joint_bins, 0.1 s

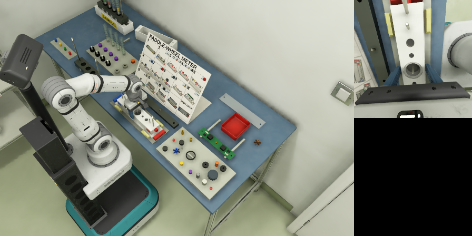R joints 1 -16 144 0 52 -91, 303 -6 25, 0 0 -100, -100 0 0, 66. Torso joints 352. Base. Camera -207 -819 1356, 39 40 -83, 72 -69 0

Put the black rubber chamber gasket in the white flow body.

128 127 127 128 131 128 153 128 128 128 128
